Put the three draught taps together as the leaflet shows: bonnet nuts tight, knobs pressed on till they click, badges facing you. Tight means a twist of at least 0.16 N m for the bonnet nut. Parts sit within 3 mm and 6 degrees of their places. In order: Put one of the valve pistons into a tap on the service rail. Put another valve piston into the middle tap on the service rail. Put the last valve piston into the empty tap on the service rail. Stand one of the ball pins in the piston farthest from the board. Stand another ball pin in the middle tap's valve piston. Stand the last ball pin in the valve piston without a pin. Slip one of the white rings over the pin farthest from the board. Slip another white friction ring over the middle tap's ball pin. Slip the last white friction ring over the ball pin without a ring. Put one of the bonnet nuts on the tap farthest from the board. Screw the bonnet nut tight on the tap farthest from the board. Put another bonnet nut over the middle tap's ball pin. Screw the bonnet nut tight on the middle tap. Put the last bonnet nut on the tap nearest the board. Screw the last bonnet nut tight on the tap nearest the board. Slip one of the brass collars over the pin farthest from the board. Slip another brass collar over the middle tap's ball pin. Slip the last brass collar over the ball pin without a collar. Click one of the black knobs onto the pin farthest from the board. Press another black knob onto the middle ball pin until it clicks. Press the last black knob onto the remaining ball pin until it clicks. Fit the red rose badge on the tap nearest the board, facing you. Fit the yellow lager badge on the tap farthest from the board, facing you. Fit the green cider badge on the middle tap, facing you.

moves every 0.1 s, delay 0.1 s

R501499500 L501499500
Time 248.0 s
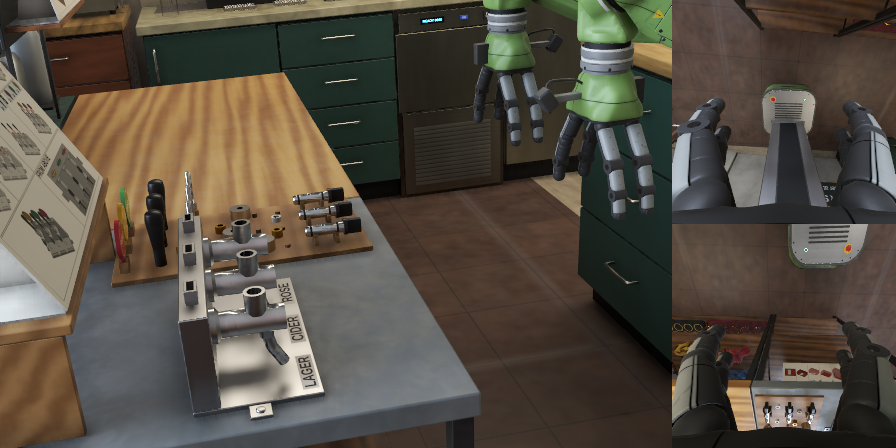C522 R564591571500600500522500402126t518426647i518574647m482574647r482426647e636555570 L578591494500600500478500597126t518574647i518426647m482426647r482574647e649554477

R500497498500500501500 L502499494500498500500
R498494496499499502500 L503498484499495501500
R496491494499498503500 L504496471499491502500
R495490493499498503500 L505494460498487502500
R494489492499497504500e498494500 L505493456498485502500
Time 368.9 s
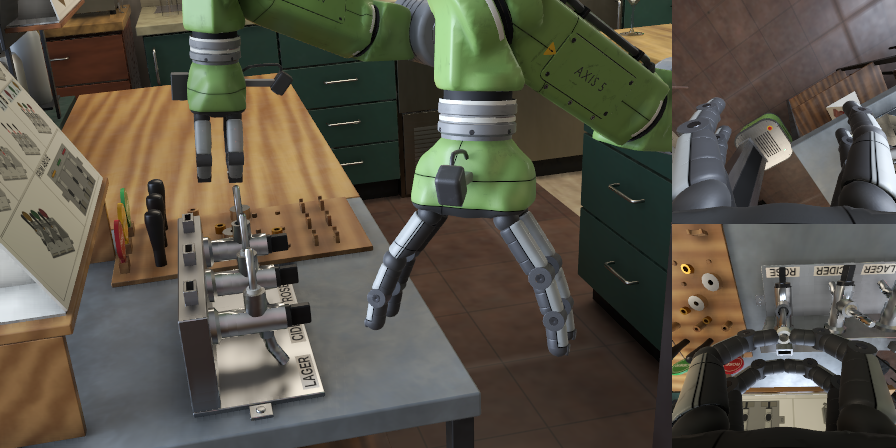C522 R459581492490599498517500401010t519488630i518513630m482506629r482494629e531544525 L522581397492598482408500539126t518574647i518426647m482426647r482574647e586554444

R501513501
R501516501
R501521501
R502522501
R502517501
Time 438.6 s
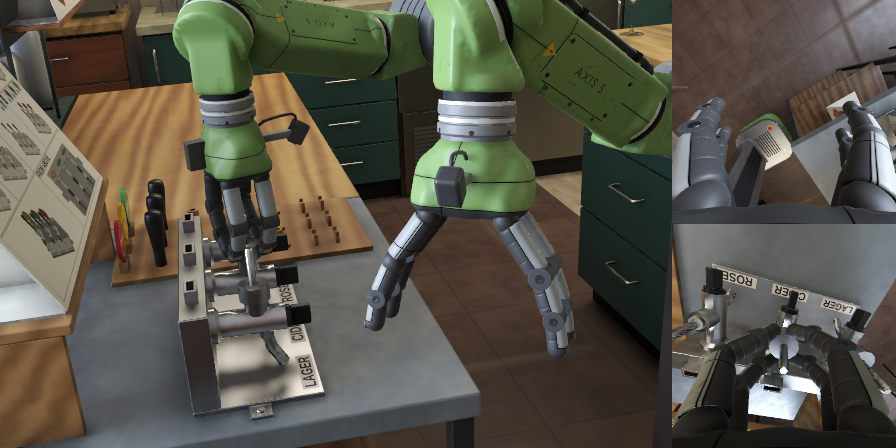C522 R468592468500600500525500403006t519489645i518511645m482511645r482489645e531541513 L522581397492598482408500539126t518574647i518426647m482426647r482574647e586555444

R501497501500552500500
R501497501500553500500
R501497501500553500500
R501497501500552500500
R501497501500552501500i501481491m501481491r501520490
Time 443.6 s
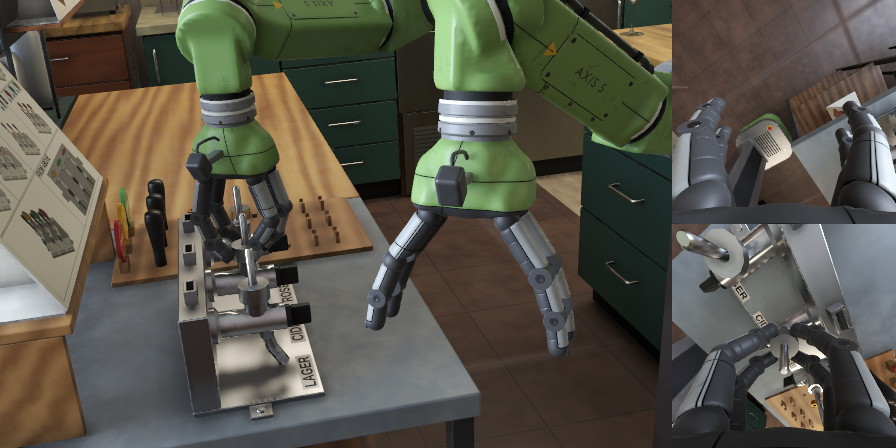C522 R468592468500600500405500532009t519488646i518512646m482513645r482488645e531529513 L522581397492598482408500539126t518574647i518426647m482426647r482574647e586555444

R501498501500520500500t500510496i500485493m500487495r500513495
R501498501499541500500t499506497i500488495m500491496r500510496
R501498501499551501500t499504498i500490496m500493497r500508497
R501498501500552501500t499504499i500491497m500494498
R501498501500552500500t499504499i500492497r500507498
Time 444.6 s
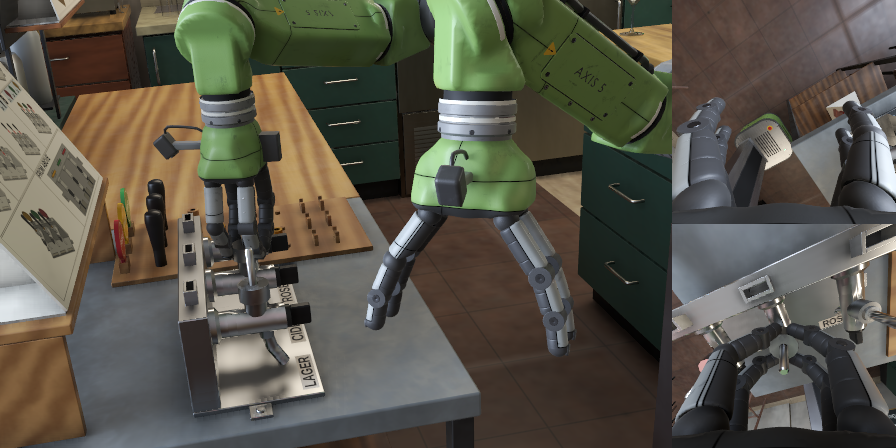C522 R468592468500600500536500593005t520490646i518511646m482511645r482489646e531535513 L522581397492598482408500539126t518574647i518426647m482426647r482574647e586555444

R501499501500552500500t499499500i500499499m500501500
R501499501500552500500m500501500r500499500
R501499501500553501500i500499499
R501499502500553500500i500499500
R501499502500552500500i500498499m500499500r500501500
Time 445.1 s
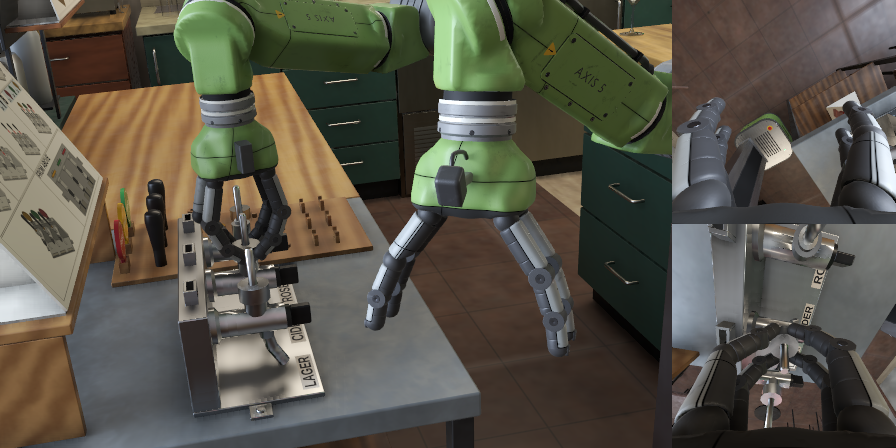C522 R468592468500600500598500519008t519489646i518512646m482512646r482489646e531538513 L522581397492598482408500539126t518574647i518426647m482426647r482574647e586555444

R501499501500552500500t499502499i500496498m500497499r500504499
R501499501500553500500i500495498
R501499502500552500500
R501499502500552500500
R501499501500553500500m500496499
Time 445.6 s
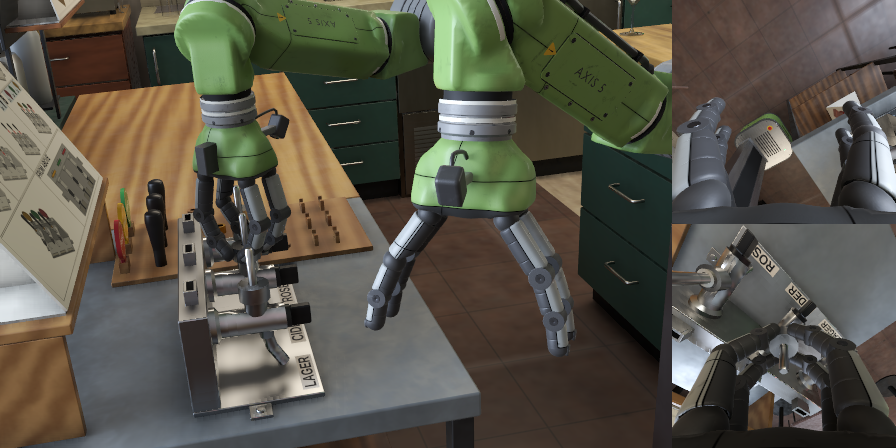C522 R468592468500600500570500428007t519489646i518512646m482512646r482489646e531541513 L522581397492598482408500539126t518574647i518426647m482426647r482574647e586555444

R501499502499552500500
R501498502499552500500
R501499502500552500500
R501499501500552500500
R501498501499553500500i500496499m500497499r500503499
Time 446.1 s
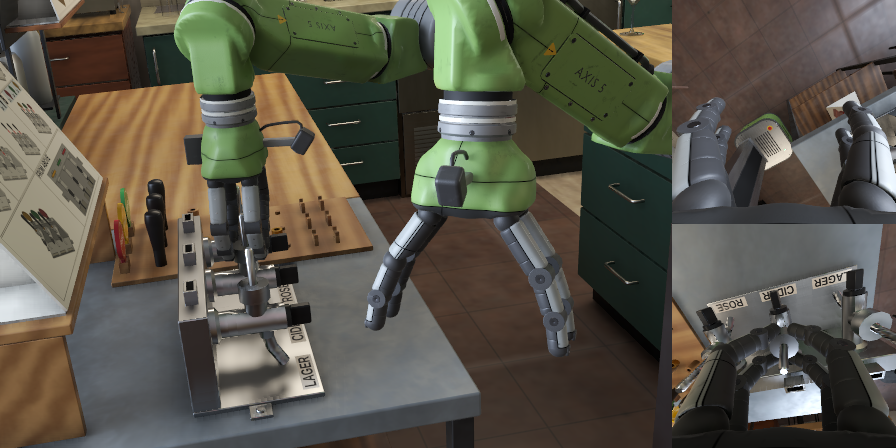C522 R468592468499600500477500403007t519489646i518512646m482512646r482489646e531542512 L522581397492598482408500539126t518574647i518426647m482426647r482574647e586555444

R501498502499553500500m500498499r500502499
R501499502500552500500t499501500i500497499
R501499501500552500500m500498499
R501498501499552500500t499499500i500500499m500501500r500499500
R501498502499550500500t500495500i500505500m500505500r500495500
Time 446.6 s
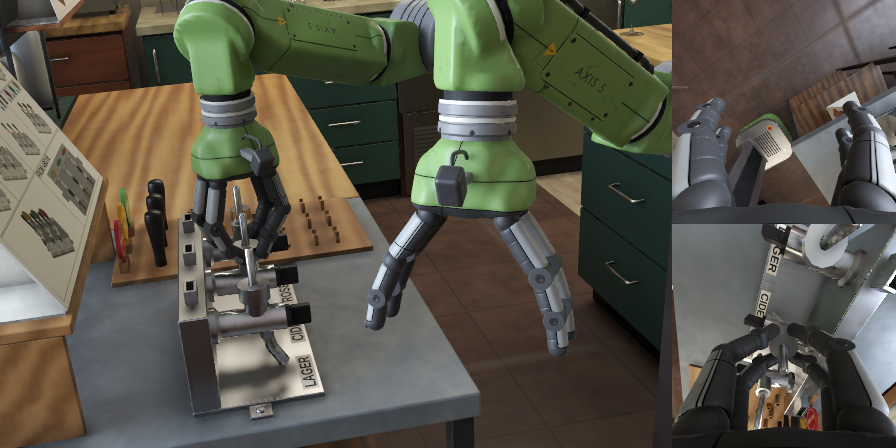C522 R468592468500600500406500467008t519488646i518512646m482512646r482489646e530543512 L522581397492598482408500539126t518574647i518426647m482426647r482574647e586555444

R501499501500533500500t500491501i500509501m500508501r500491501
R501499501500512500500t500492501i500508501m500508501r500491501
R502499501t500495500i500506500r500493500
Ri500502500r500497500
R501499501500497500500
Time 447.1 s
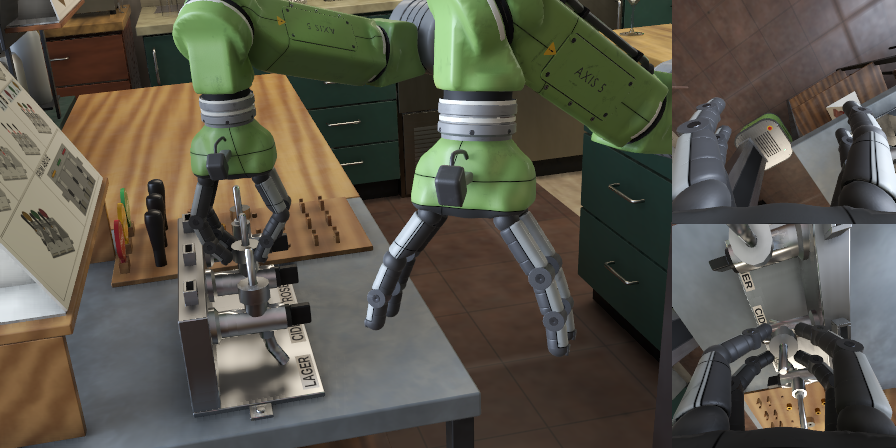C522 R468592468500600500400500506027t519479647i518521647m482520647r482479646e530543512 L522581397492598482408500539126t518574647i518426647m482426647r482574647e586555444

R501499501500480500500r500501500
R501499501500459500500t500501500
R501500502500450500500
R501499502500448500500
R501499502500448500500
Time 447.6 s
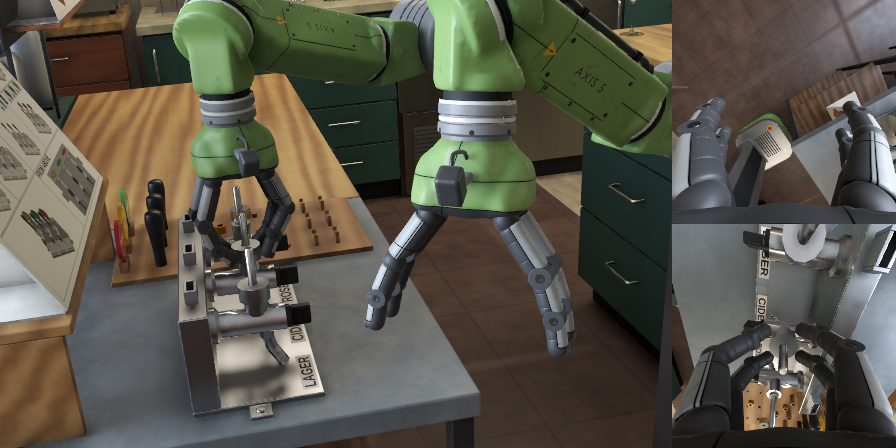C522 R468592468500600500415500447026t519479646i518521647m482521647r482479646e530543512 L522581397492598482408500539126t518574647i518426647m482426647r482574647e586555444

R501499501500448500500
R501500501500448500500
R502500501500447500500
R501499501500448500500
R501499501500448500500
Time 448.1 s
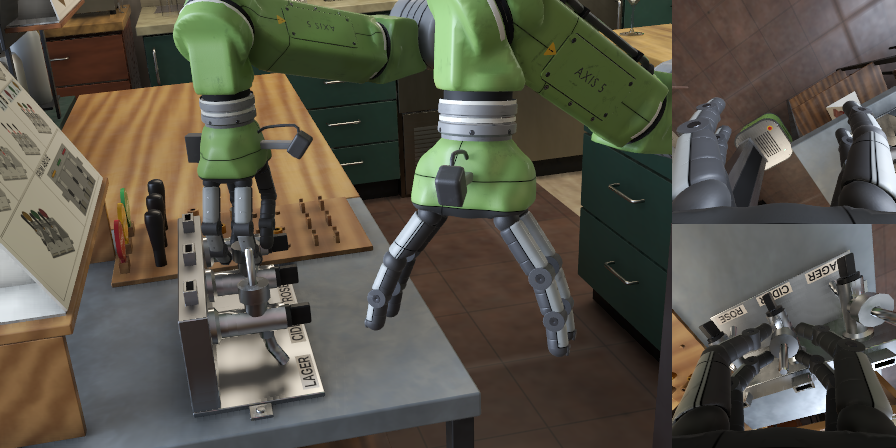C522 R468592468500600500499500400026t519479646i518521647m482521647r482479646e530541512 L522581397492598482408500539126t518574647i518426647m482426647r482574647e586555444

R501499502500448500500
R501499502500448500500
R501499501500448500500
R501499501500448501500
R501499501500447501500
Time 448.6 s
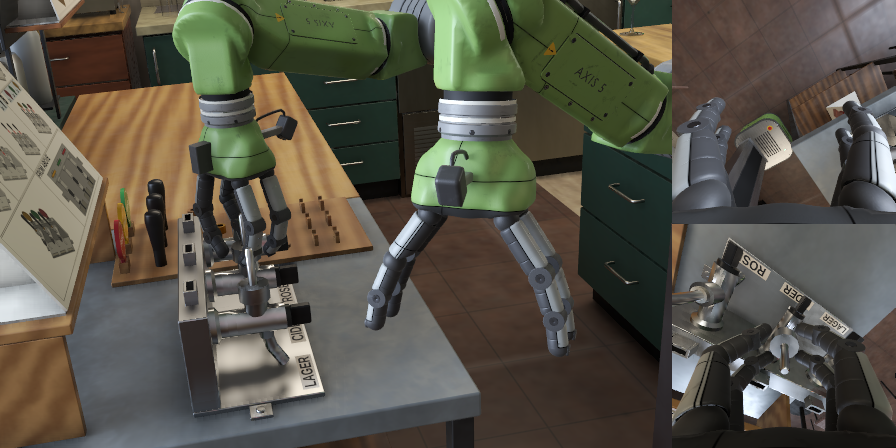C522 R468592468500600500583500445026t519479646i518521647m482521647r482479646e531540513 L522581397492598482408500539126t518574647i518426647m482426647r482574647e586555444

R501500501500447500500
R501499501500448500500
R501499502500448500500
R501499502500448500500
R501500501500448500500
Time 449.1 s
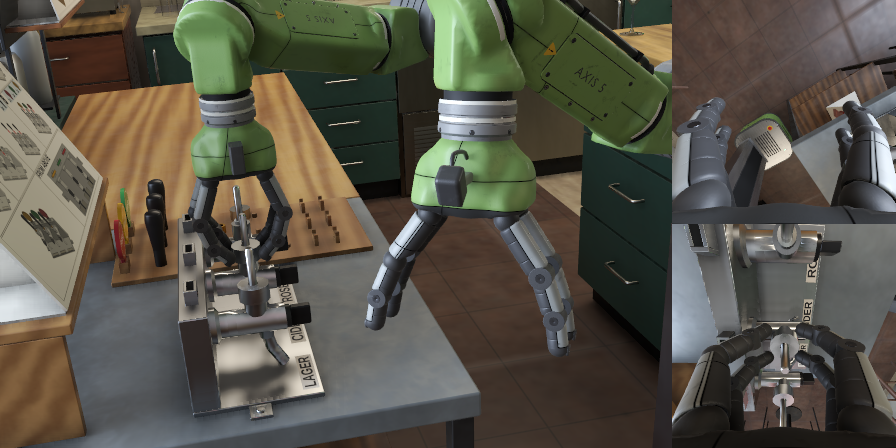C522 R468592468500600500591500541026t519479646i518521647m482521647r482479646e531537513 L522581397492598482408500539126t518574647i518426647m482426647r482574647e586555444

R502499501500448500500
R502499501500448501500
R501499501500448501500
R501499502500448500500
R500499501500448500500
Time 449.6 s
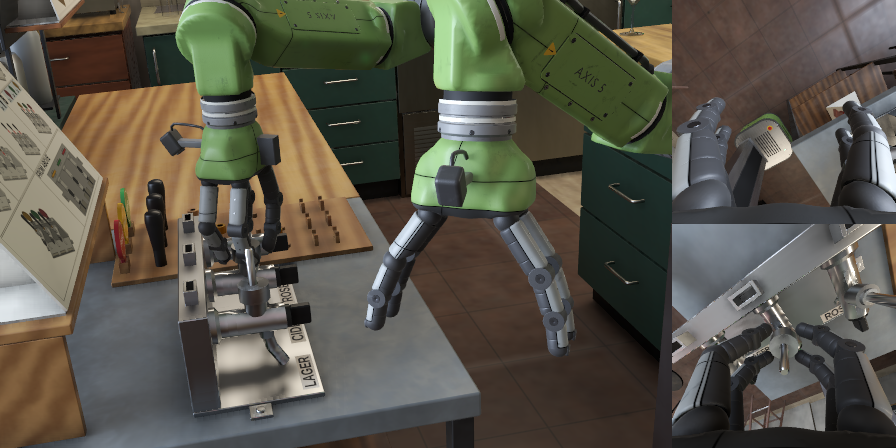C522 R468592468500600500525500597026t519479646i518521647m482521647r482479646e531535513 L522581397492598482408500539126t518574647i518426647m482426647r482574647e586555444

R501500501500447500500
R501499501500447500500
R501499502500448500500t500501500i500497500m500497500r500502500
R501499502500448500500t500504500i500495500m500495500r500505500
R501499502500450500500i500495500m500495500
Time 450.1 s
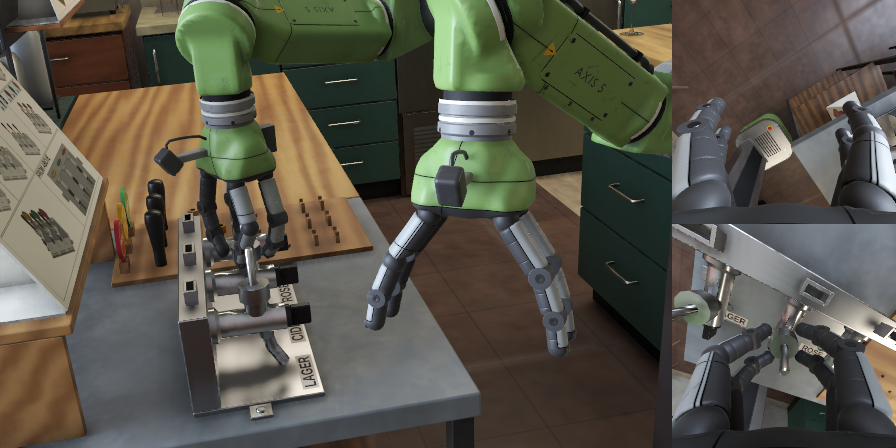C522 R468592468500600500425500566024t519480646i518520647m482520647r482480646e531531513 L522581397492598482408500539126t518574647i518426647m482426647r482574647e586555444

R501499501500468500500t500504500i500495500m500494500r500505500
R501499501500489500500t500504500i500496500m500496500r500504500
Rt500506498i500490496m500491496r500509497
Rt500501500i500498500m500499500r500501500
R501499501499503500500t500503499i500494498m500494498r500506498
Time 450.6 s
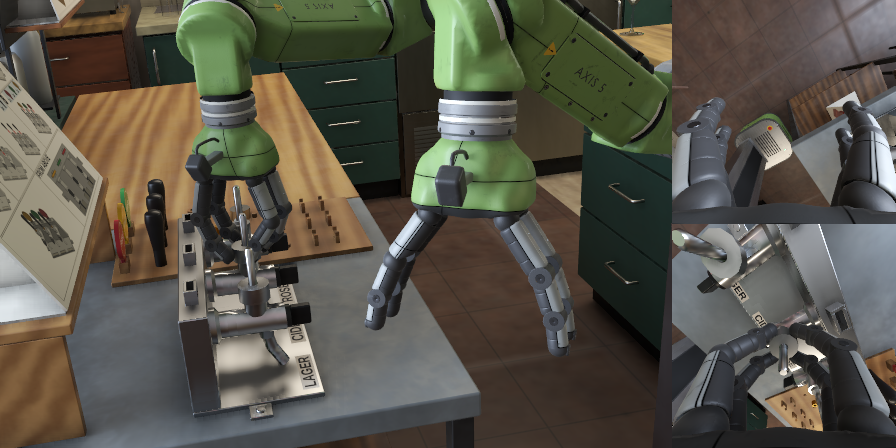C522 R468592468500600500406500533010t519486646i518513646m482512646r482487646e531530513 L522581397492598482408500539126t518574647i518426647m482426647r482574647e586555444

R501499501499520500500t500510496i500484493m500485494r500515493
R501499501500540500500t500515493i500478489m500478489r500522489
R501499501500550500500t499513494i500481491m500480490r500519491
R501499501500552500500i500481491r500519491
R501498501500553500500i500482492m500482491r500518492
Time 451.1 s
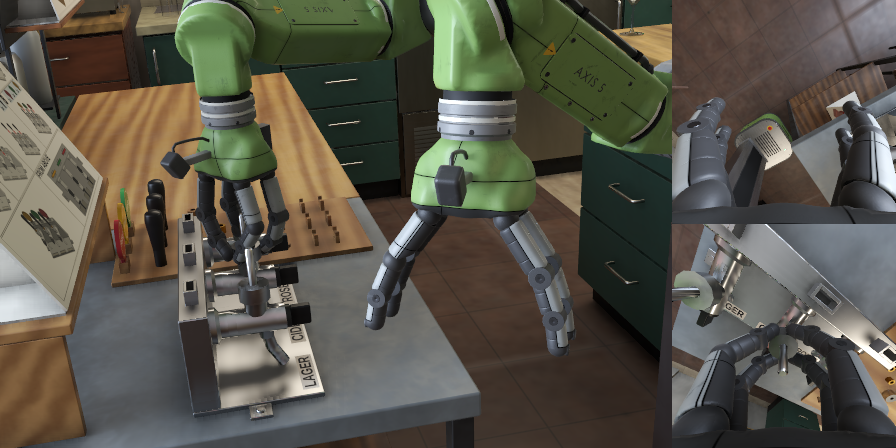C522 R468592469500600500433500575006t519488645i518510645m482510645r482489645e531532513 L522581397492598482408500539126t518574647i518426647m482426647r482574647e586555444

R501498501500553500500t499511495i500483492m500482492r500517492
R501498501500552500500i500484492m500483492
R501498501500552501500t499510496i500484493r500516493
R501498501500552501500i500485493m500484493
R501498501500553500500
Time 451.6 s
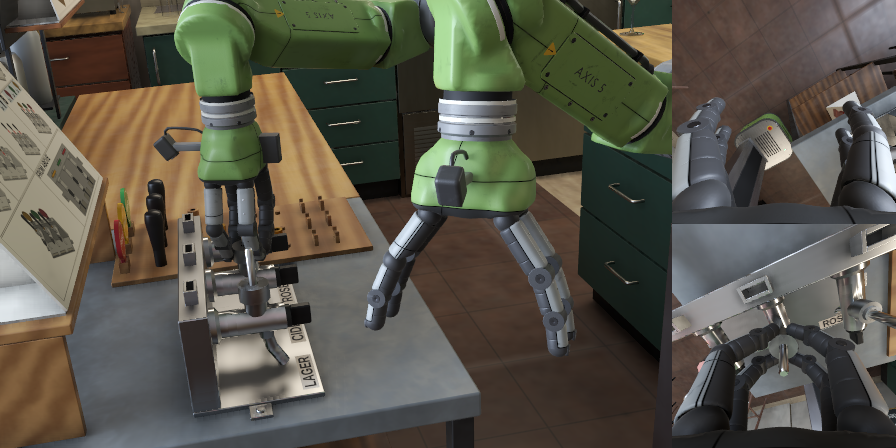C522 R468592468500600500536500593007t519488645i518510646m482511646r482489645e531536513 L522581397492598482408500539126t518574647i518426647m482426647r482574647e586555444

R500498501499553500500t499510496i500486494m500485493r500515494
R500498501500552500500t499509496m500485494r500514494
R500498501500552500500i500487494m500486494r500513494
R500499501500552500500t500507497i500488495m500487495r500512495
R501498501500552500500i500489495m500488495r500511496
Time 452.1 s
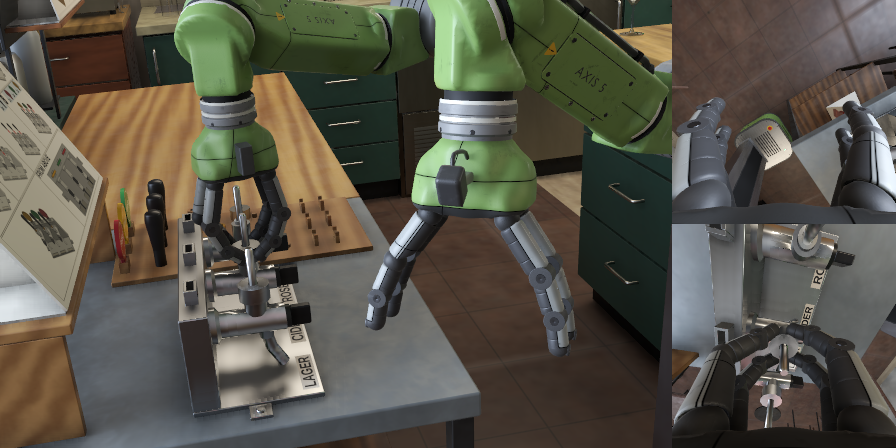C522 R468592468500600500598500519007t519488645i518511646m482511646r482489645e531539513 L522581397492598482408500539126t518574647i518426647m482426647r482574647e586555444

R501498502500553500500t499506497r500510496
R500499502500553500500t499506498i500490496m500489496r500510496
R501499502500553500500i500491496
R501498502500552500500r500509496
R501499502500552500500t499505498i500492497m500490496r500508497
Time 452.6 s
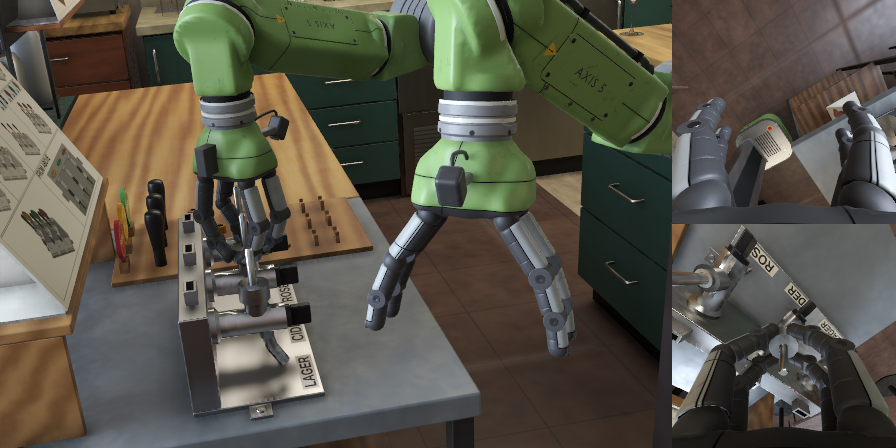C522 R468592468500600500569500428008t519488646i518511646m482511646r482488646e531541513 L522581397492598482408500539126t518574647i518426647m482426647r482574647e586555444

R501499502500552500500t499504498i500493497m500492496r500507497
R501498502500553500500i500494498m500493497r500505498
R501498502500553500500t500503498i500495498
R501498502500552500500t500505498i500493497m500491496r500507497
R501498502500552500500t500506497i500490496m500489495r500509496
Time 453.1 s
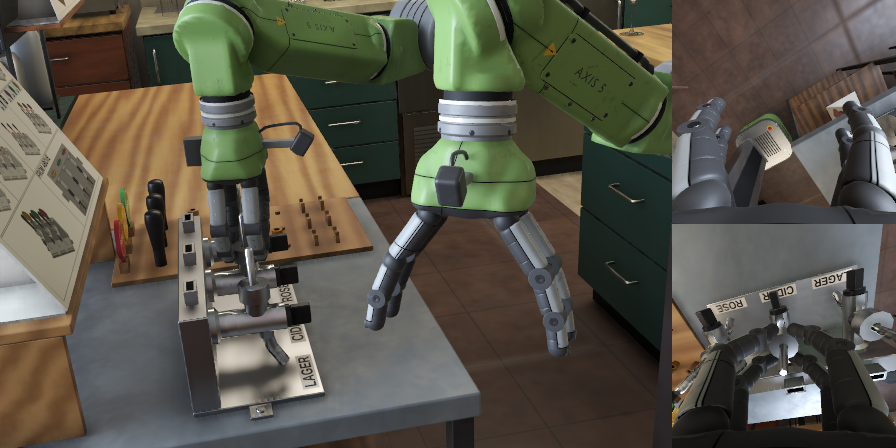C522 R468592468500600500476500403009t519487646i518511646m482512646r482488646e530542512 L522581397492598482408500539126t518574647i518426647m482426647r482574647e586555444

R501498502500553500500t499509497i500487495m500486494r500512495
R501498502500553501500i500487494m500485494
R502498501500552501500t499507497i500489495m500488495r500511495
R502498501499552500500t500503498i500496498m500496498r500504498
R501498501499550500500t500499500i500501500m500501500r500499500
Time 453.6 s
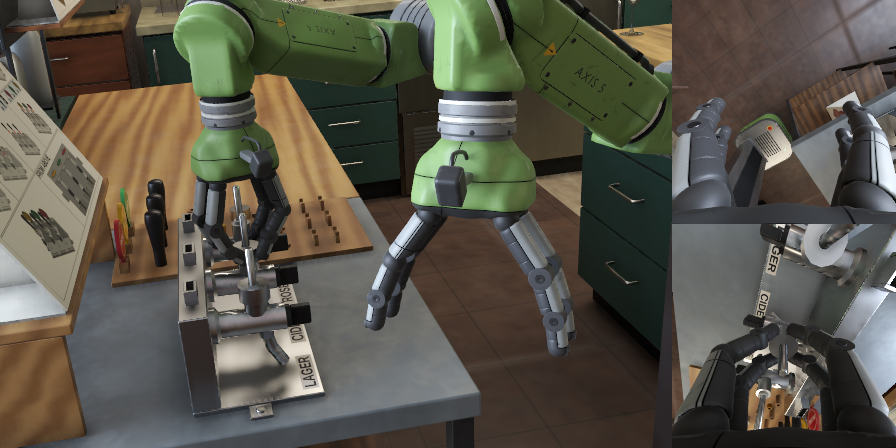C522 R468592468500600500405500468007t519488646i518511646m482511646r482489646e530543512 L522581397492598482408500539126t518574647i518426647m482426647r482574647e586555444

R501498501500532500500t500499500i500501500m500501500r500499500
R502498501500512500500t500498500i500502500m500502500r500498500
Rt500498500i500502500m500502500r500498500
Rt500495500i500506500m500505500r500494500
Rt500495500i500508500m500507499r500493500
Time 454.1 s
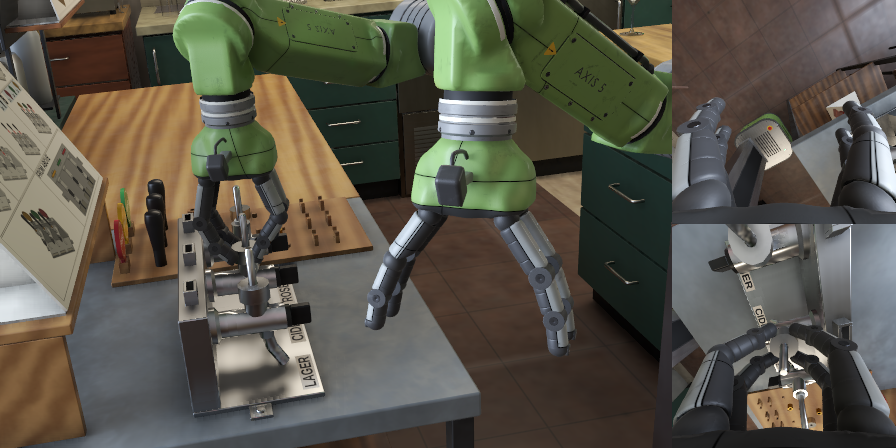C522 R468592468500600500400500506014t519484646i518514646m482515647r482485646e530543512 L522581397492598482408500539126t518574647i518426647m482426647r482574647e586555444

Rt499497500m500506500
Rt499498500i500503500m500503500
R501499502500491500500
R501499502500471500500
R501499501500455500500
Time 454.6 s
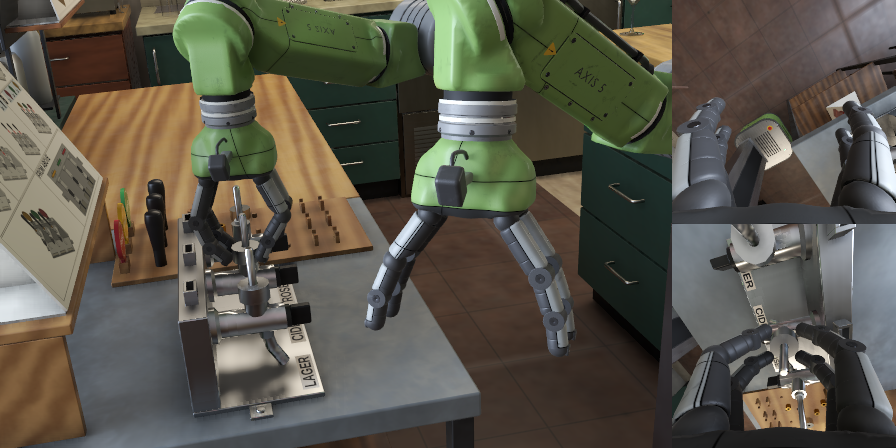C522 R468592468500600500400500501026t518479646i518521646m482521646r482479646e530543512 L522581397492598482408500539126t518574647i518426647m482426647r482574647e586555444

R501499501500448501500
R501500501500447500500
R501500501500448500500
R501499501500448500500
R501499502500448500500
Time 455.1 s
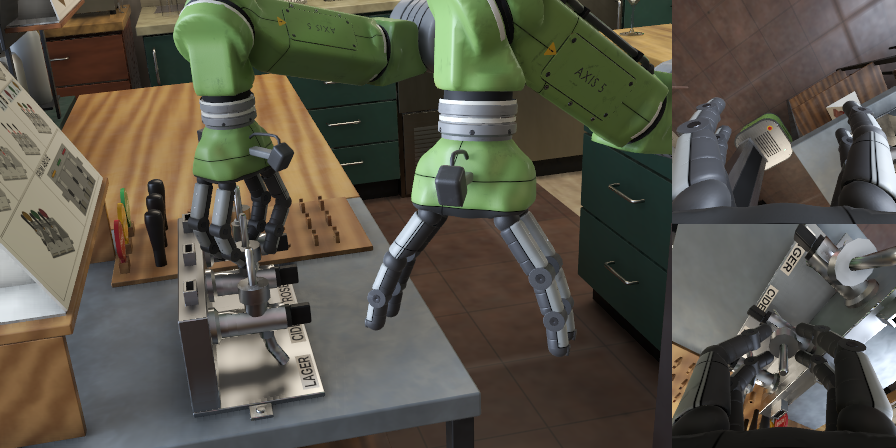C522 R468592468500600500449500414026t518479646i518521646m482521646r482479646e530542512 L522581397492598482408500539126t518574647i518426647m482426647r482574647e586555444

R501499502500448500500
R501500502500448500500
R501499501500447500500
R501499501500447500500
R501499501500448500500
